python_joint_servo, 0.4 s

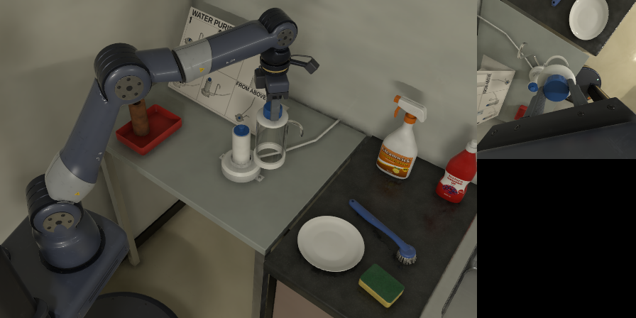R joints 43 40 42 0 98 -164, 462 -378 344, 2 -1 -100, -86 -51 -1, 45. Torso joints 533. Camera -407 -650 1109, 64 27 -72, 39 -92 1
arm.servo_j([0.755, 0.695, 0.726, 0.005, 1.702, -2.857])
arm.gripper.move(0.045)
torso.move(0.533)

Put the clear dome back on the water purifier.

arm.servo_j([0.593, 0.680, 0.659, 0.004, 1.786, -2.912])
arm.gripper.move(0.035)
